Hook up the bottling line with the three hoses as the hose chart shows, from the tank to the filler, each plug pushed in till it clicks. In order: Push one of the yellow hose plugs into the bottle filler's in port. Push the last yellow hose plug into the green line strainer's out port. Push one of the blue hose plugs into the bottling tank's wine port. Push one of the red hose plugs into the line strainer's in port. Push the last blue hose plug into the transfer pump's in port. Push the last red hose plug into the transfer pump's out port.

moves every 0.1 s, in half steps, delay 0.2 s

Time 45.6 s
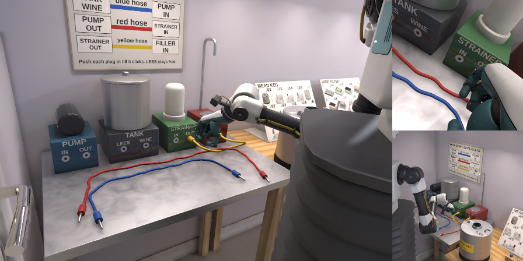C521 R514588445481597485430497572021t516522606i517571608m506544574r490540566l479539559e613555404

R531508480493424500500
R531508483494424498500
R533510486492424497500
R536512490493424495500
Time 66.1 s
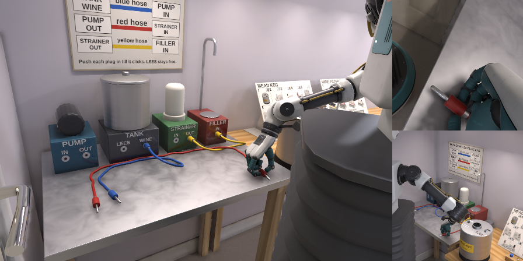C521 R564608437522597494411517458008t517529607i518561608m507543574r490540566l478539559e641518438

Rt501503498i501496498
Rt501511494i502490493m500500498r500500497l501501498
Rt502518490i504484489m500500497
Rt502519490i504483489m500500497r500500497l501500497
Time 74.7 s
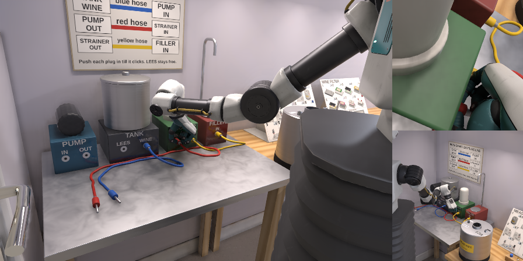C521 R489598467471596502586525545004t515534606i518559608m507545562r490543556l478542551e546538407

R498494499
R499494502
R499494502502502501500
hold
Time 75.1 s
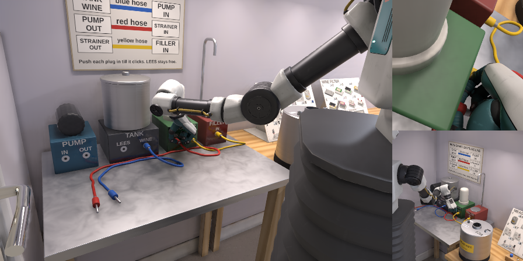C521 R489598467471596502586525545004t516534606i518559608m507545562r490543556l478542551e546538407

hold
R501496498
hold
hold
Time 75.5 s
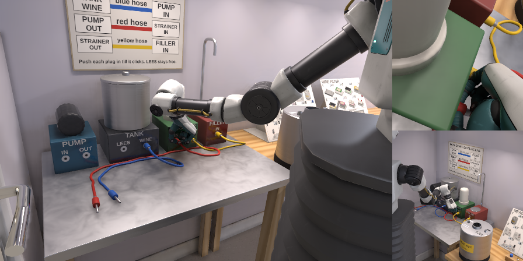C521 R489598467470595503586525545004t516534606i518559608m507545562r490543556l478542551e546538406

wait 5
Rt504518491
Rt502509496i502490495
Rt500499500i500499500
Rt500497500i500502500
Rt500496500i500504500
Rt500488500i499512499m500499503r500498502l500499502
Rt500490500i498513498m500498507r500499504l500499503
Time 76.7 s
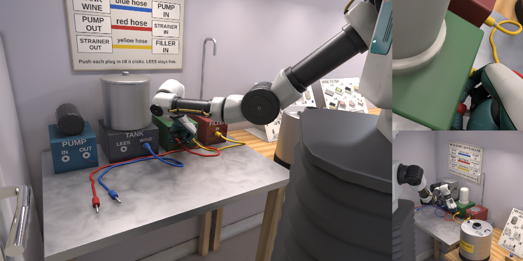C521 R489598467470595503586525545008t516531606i518562609m507545562r490543556l478542551e546538406

Rt501494500i498512498m500499508r500497505l501498506
Rt501500500m500499507r500499506l500500504
R509492497i499506500m500500505r500500504l500500502
R513480495r500501503l500500502
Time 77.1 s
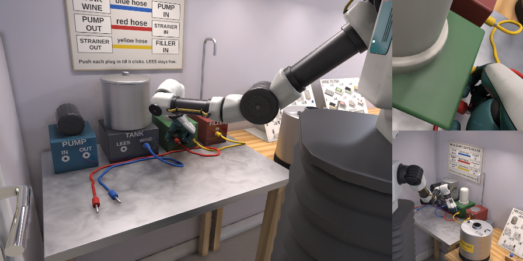C521 R488597466470595503586525545021t516522606i517573606m507543572r490540562l478540556e546538406

R517460485500494500500r500500502
R519440472502484501500i499501501r500500502
R518430452504466501500i500497501m499500501l500500501
R518428437506446502500i500495501r500500501l500500501
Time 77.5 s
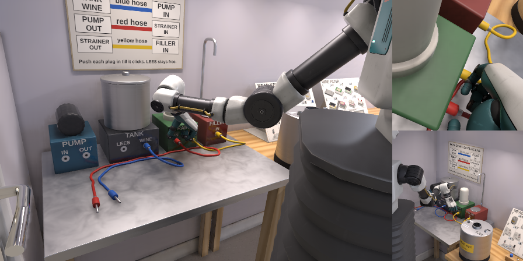C521 R491589463470595502582525551023t517522606i516577607m507543574r490541565l478540558e550542404

R526438426508434503500
R540454423508430503500i500498500
R546470432505436503500i500499500
R543480447502444504500l501499501
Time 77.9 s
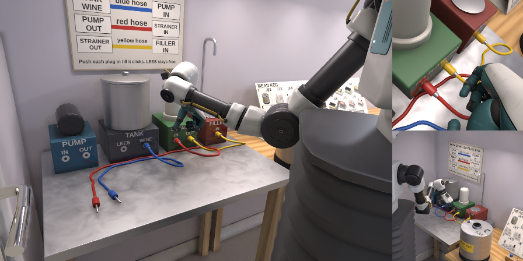C521 R496579451469595495557523579020t516522606i517572608m506543574r490541566l478540559e562551393

R534488465501458503500
R526492476501474503500
R516494484499486502500
hold
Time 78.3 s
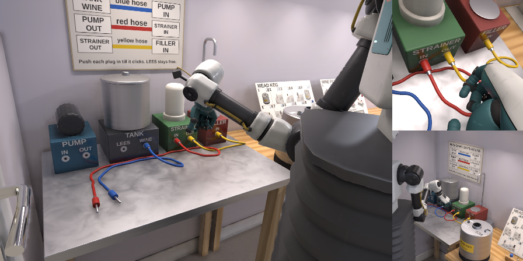C521 R503576443470594486530523593020t516523606i517572608m506543574r490541566l479539560e573557386

hold
hold
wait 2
R498498499
hold
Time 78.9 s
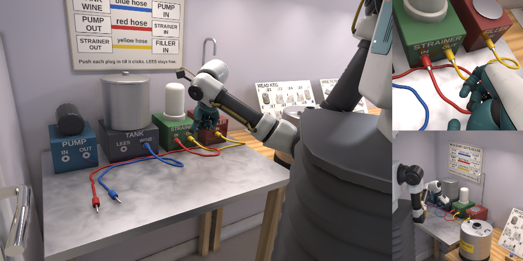C521 R504576442470594485529524593020t516523606i517572608m506543574r490541566l479539560e574557386

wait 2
B502501505
B507504516
B514509531
R493500495501500498500 B521513546
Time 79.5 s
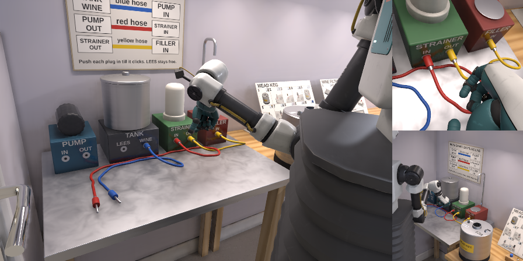C521 R499576439470594484526524594020t516523606i517572608m506543574r490541566l479539560e571557386

B526516557
B530518566
B532520571
B531520570
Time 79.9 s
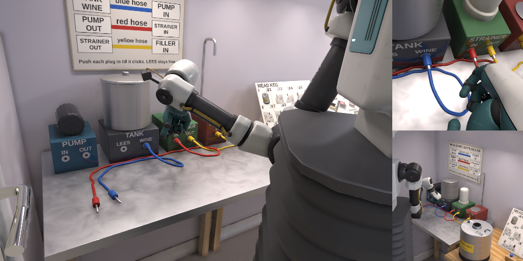C521 R468577419474594480509523597020t516523606i517572608m506543574r490541566l479539560e551557379

B530519567
B526517558
R504496501 B521513547
B515509534
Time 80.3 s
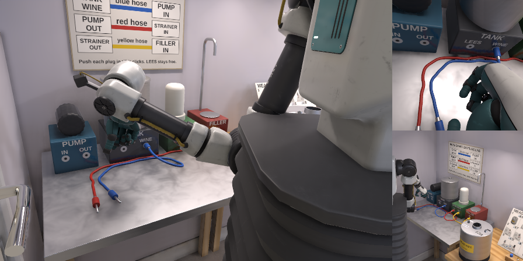C521 R443577394478595476492523597020t516523606i517572608m506543574r490541566l479539560e529557368

B507504517
hold
hold
hold
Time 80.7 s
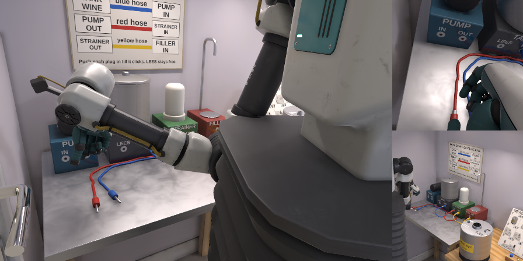C521 R435577384480595474486523596020t516523606i517572608m506543574r490541566l479539560e523557364

hold
hold
hold
hold
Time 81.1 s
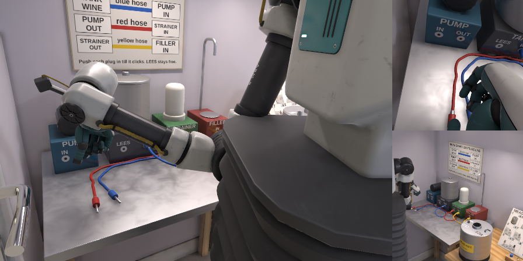C521 R435577385480594474486523596020t516523606i517572608m506543574r490541566l479539560e523557364

hold
hold
R503500499502492501500
R503502502502482501500
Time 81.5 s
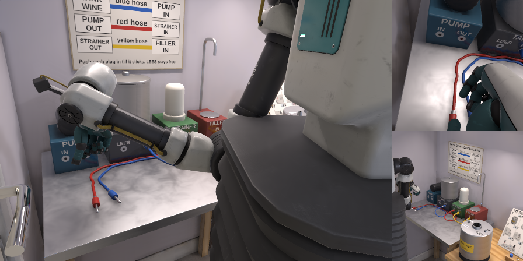C521 R435577385480594474486523596020t516523606i517572608m506543574r490541566l479539560e523557364

R505504506502468501500
R507504507503456502500
R509506511504442505500
R511508512505432506500
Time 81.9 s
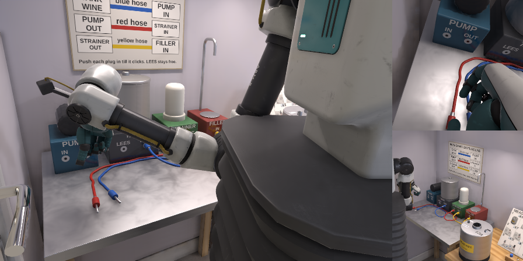C521 R436578386484595472467522592020t516523606i517572608m506543574r490541566l479539560e526558369

R511512515504426508500
R510514514503424507500
R510514514502422508500
R510514514500424507500
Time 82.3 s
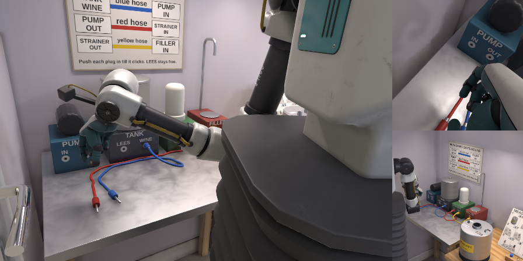C521 R439581389496595470423516561020t516523606i517572608m506543574r490541566l479539560e535558385

R511516515499424509500
R510520517497424508500
R509522518497424508500
R509522518497424508500
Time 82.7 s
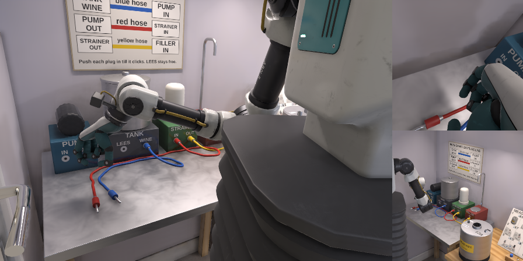C521 R441585392506595470403512520020t516523606i517572608m506543574r490541566l479539560e541551407

R510522517495426507500
R510522514494428505500
R508522510494430505500
R506522509494432505500
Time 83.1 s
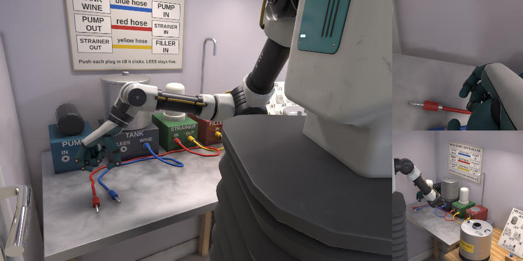C521 R444590396517595474407507464020t516523606i517572608m506543574r490541566l479539560e538542420

R504524508495444504500
R503526507496460502500
R503528502497476501500
R503526502
